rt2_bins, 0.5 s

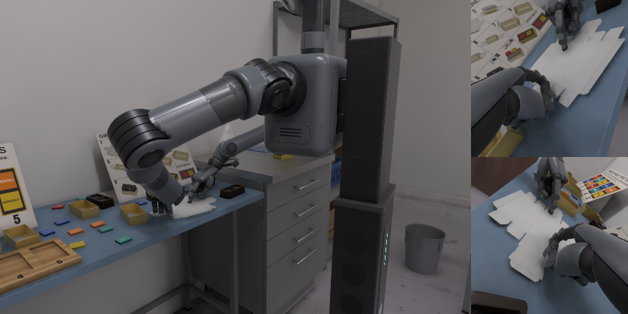R 518 -80 802, 4 11 -99, 34 93 12, 0, tips 35 77 95, 30 111 121, 6 40 64, -13 38 59. L 495 147 800, 10 -10 -99, -70 70 -14, 0, tips 35 -77 95, 30 -110 120, 6 -40 64, -13 -37 59. Base. Camera -266 852 1229, 54 -81 -21, -83 -55 -2

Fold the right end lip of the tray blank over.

0 147 119 128 127 128 180 255 128 128 128 128 128 128 128 128 128 128 128 128 102 107 127 129 128 180 255 128 128 128 128 129 129 128 128 128 128 128 128 128 128 128
